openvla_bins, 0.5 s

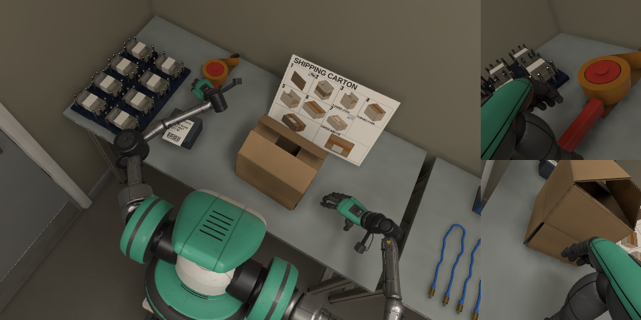R 327 192 1265, -19 29 94, -64 -76 10, 96, tips 15 -12 123, 21 105 125, 4 106 125, -13 106 122, -28 105 102. L -123 -266 1457, 4 13 99, 63 76 -13, 80, tips 16 1 125, 21 -93 126, 4 -95 125, -12 -97 122, -28 -97 106. Base. Camera 2122, 8 -42 -91

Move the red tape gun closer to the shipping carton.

128 128 128 128 128 128 254 128 128 128 128 128 128 128 128 128 128 128 128 128 128 128 135 107 156 118 116 78 166 128 122 128 128 134 128 128 133 128 128 134 128 128 134 130 128 128 128
